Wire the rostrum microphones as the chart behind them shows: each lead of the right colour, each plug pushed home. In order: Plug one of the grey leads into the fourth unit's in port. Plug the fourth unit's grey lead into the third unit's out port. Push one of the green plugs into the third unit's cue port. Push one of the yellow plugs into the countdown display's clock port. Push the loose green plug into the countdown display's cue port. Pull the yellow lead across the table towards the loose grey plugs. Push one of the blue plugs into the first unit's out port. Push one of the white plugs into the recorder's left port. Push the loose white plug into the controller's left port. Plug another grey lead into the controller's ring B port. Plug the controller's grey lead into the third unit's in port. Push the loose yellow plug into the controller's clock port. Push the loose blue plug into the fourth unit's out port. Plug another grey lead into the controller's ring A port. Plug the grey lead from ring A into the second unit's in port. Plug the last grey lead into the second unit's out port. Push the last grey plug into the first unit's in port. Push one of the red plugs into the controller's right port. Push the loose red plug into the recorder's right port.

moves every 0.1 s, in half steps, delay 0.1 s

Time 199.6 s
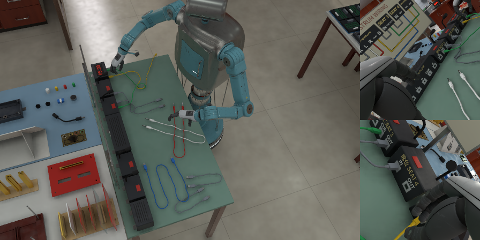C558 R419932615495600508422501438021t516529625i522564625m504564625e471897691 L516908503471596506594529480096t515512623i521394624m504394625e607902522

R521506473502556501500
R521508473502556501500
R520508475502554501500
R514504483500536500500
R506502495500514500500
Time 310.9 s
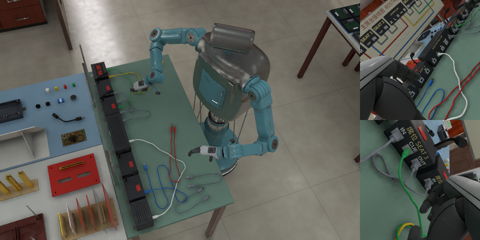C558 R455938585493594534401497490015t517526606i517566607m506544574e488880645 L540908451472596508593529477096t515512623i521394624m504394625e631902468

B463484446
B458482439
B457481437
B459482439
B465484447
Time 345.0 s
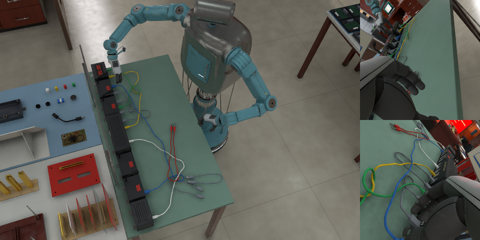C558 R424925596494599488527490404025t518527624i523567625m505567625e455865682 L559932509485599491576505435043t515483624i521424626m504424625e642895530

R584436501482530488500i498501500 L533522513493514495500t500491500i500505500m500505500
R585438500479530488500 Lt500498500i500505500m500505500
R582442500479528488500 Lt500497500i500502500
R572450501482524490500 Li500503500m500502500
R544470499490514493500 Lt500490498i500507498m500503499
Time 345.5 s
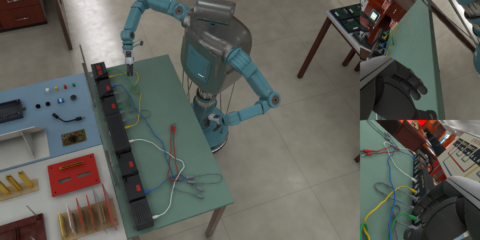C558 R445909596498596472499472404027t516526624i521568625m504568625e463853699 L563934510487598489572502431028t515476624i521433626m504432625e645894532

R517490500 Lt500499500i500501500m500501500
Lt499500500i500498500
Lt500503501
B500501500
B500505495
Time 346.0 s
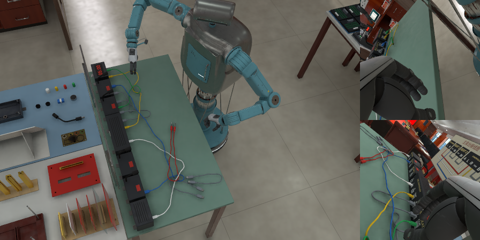C558 R447908596499596471497471404027t516526624i521568625m504568625e464852700 L563934510487599489572502431026t515474624i521433625m504433625e645894532

B500513487
B500523477
R502498497 B501533469
B501541461
R499500497500500500500 B501548453
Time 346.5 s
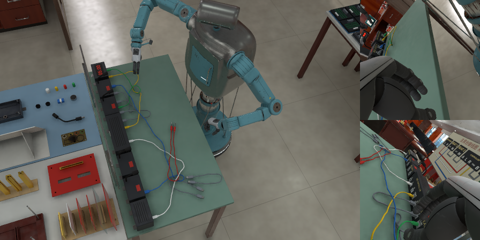C558 R454908596496596471488471405027t516526624i521568625m504568625e481852698 L562934499486599490565502424026t515474624i521432625m504433625e645894513

B502554447
R501500498 B503559442
B503563439
B503566437
B503566435
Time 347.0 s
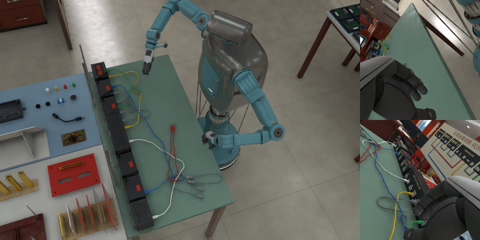C558 R472908594490596472467470411027t516526624i521568625m504568625e521852687 L555934475484599494546502411026t515474624i521432625m504433625e638894470

B503566435
B503564437
B503561441
B502556445
L500500500 B502551450
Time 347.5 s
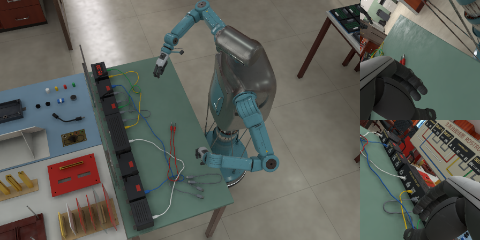C558 R489908587483596476446470421027t516526624i521568625m504568625e559852666 L541934453483599498524502403026t515474624i521432625m504433625e622894428

B501544457
B501536465
B501528473
B500519481
B500509490
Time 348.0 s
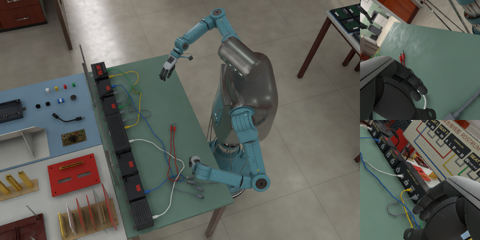C558 R497908582480596478437471428027t516526624i521568625m504568625e577852652 L532934442483599500511502401026t515474624i521432625m504433625e609894407

hold
hold
hold
hold
hold
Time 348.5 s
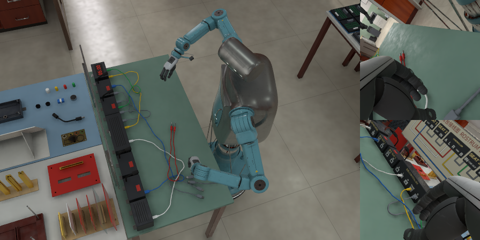C558 R497908582480596478436471429027t516526624i521568625m504568625e577852652 L532934442483599500511502401026t515474624i521432625m504433625e608894407

hold
L500504500t500498500m500501500
L501524491500496500500t500497500i500501500
L503548485500494500500t500493498i500503499m500502499
L503558485500494500500t500498500i500501500m500501500
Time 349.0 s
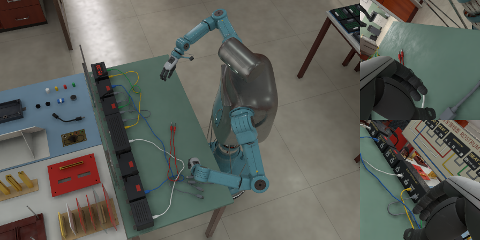C558 R497908582480596478436471429027t516526624i521568625m504568625e577852651 L532939440483599500513502401022t515471624i521433625m504434625e610894408

L502556489t500501500i500501500
L502544494499498502500
L499532497
L501516498
hold
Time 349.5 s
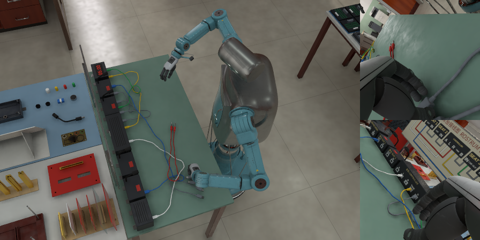C558 R497908582480596478436471429027t516526624i521568625m504568625e577852651 L532949439482598499515502401022t515471624i521434625m504434625e611896411

L500504500
Lt500498500i500501500m500503500
Lt500496500i500503500m500505500
Lm500505500
Lt500495500i500504500m500505500
Lt500496500i500504500m500505500
L499504497t500501500i500505500m500501500
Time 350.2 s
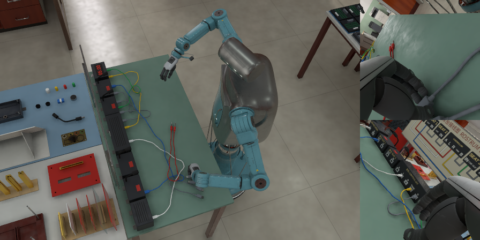C558 R497908582480596478436471429027t516526624i521568625m504568625e577852651 L532949439482598499515502401016t515468624i521436625m504440626e611896411

Li500505500m500500499
Li500505500
Li500506500
Li500507499
Li500508499
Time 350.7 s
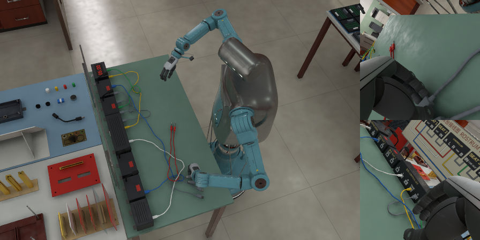C558 R497908582480596478436470429027t516526624i521568625m504568625e577852651 L532949439482598500515503401015t515470624i521440627m504440625e611896411

hold
Lt501492498i500507497m500502499
L501506496t502484496i499510496m500504499
L505502496t502478493i499514494m500506498
L524488500t503474490i499517493m500507497
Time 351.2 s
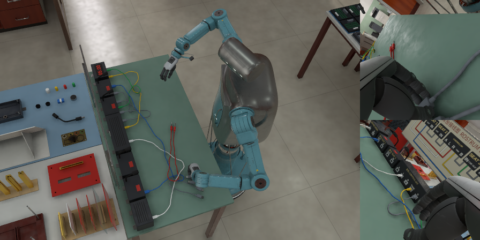C558 R497908582480596478436471429027t516526624i521568625m504568625e577852651 L532949439482598500515502401012t515468624i521443626m504441625e611896411

L540468508500498500500i499518492
L528442534500494500500t502481494i499515495m500506498e533488508
L503428560500492500500i498515494e505506511
L481450589500490500500t502482494i498514495e476528518
L466478610502488501500e456548533
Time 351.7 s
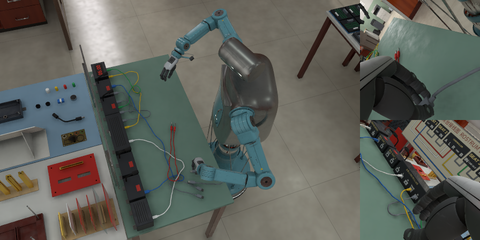C558 R497908582480596478436471429027t516526624i521568625m504568625e577852651 L537937448482598498519502402011t514468624i522443626m504441625e615896413

L462492619502486501500t503480493i499514494m501506497e445560552
L461496621502486501500t503477492i499516493m501507497e441564569
L457498620502488501500t504475490i499518492m501508496e436562583
L448496612502488501500t504474490e430554588
L424498586502492501500e414542577
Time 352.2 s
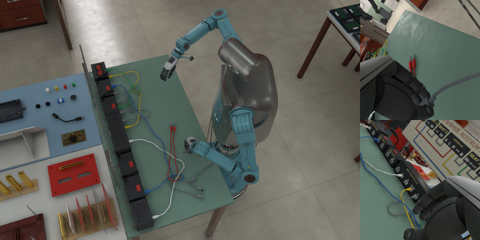C558 R497908582480596478436471429027t516526624i521568625m504568625e577852651 L526936479482598497531502405010t515468624i522444626m505441625e598912432

L398500557502494501500e397526558
L382502524e389510538
L377502503e390498522
L375502492e392488516
L373502491e395478516
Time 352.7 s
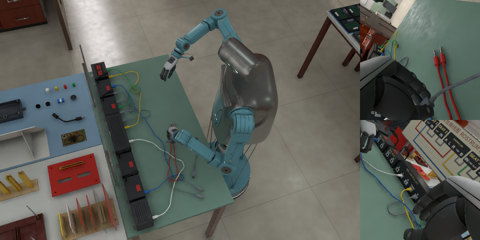C558 R497908582480596478436471429027t516526624i521568625m504568625e577852651 L497936489482598496535503406010t515468624i522444626m505441625e569914442

L373504491502502501500e395466508
L374508489e397456498
L380518484e407454502
L391528479501498503500e422454512
L419530484e442462507
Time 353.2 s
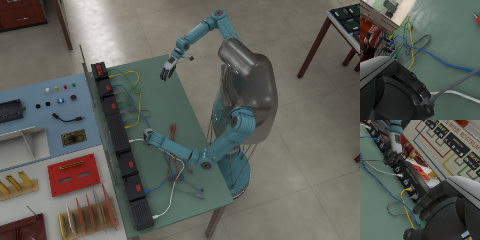C558 R497908582480596478436471429027t516526624i521568625m504568625e577852651 L464939486482598497534503406010t515468624i522444626m505441625e543903445

L450524485e462470496
L475516488499498502500e483486493
Le496496495
Lt505476491i498516493
Lt504481493i498513495m500506497
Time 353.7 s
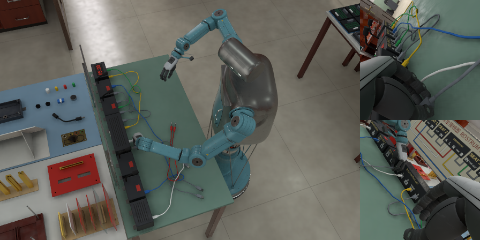C558 R497908582480596478436471429027t516526624i521568625m504568625e577852651 L455943484482598496535503406010t515468624i522444626m505441625e537899444

hold
L497502498502498501500
L494504498502496501500
L494504498502496501500
L494502498
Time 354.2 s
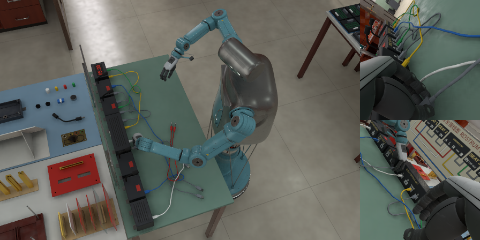C558 R497908582480596478436471429027t516526624i521568625m504568625e577852652 L454944484481598497536504407011t516468624i522443626m505442625e537899444

L492500497
L492498497499500497500
L494498498
L493498500
L494500498499500502500
